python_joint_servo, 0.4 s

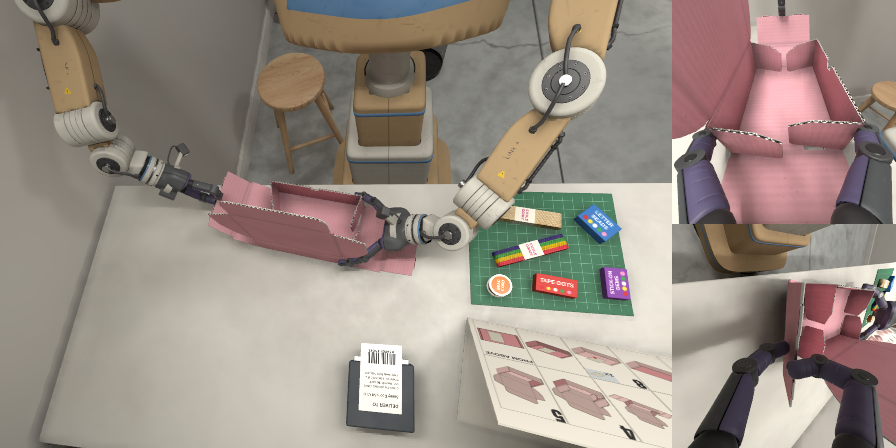R joints 80 68 -116 81 -36 38 30, 363 -377 867, 10 65 -76, 12 75 65, 0, tips 0 -1 147, 0 11 108. L joints 62 2 -113 41 -7 45 145, 413 -77 844, -14 -88 -45, -99 15 0, 126, tips 0 80 141, 0 -78 142. Torso joints 551. Base. Camera 659 20 1573, -33 -16 -93, -8 99 -15
right.servo_j([1.399, 1.183, -2.018, 1.405, -0.623, 0.670, 0.518])
right.gripper.move(0.000)
right.move_thumb(0.000, -0.001, 0.147)
right.move_index(0.000, 0.011, 0.108)
left.servo_j([1.089, 0.031, -1.969, 0.709, -0.117, 0.790, 2.527])
left.gripper.move(0.126)
left.move_thumb(0.000, 0.080, 0.141)
left.move_index(0.000, -0.078, 0.142)
torso.move(0.551)
base.move(0.000, 0.000, 0.000)

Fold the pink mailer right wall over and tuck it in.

right.servo_j([1.465, 1.213, -1.979, 1.525, -0.688, 0.605, 0.580])
right.move_thumb(0.000, 0.000, 0.146)
right.move_index(0.000, 0.011, 0.109)
left.servo_j([1.075, 0.020, -1.970, 0.687, -0.114, 0.795, 2.524])
left.move_thumb(0.000, 0.055, 0.149)
left.move_index(0.000, -0.039, 0.150)
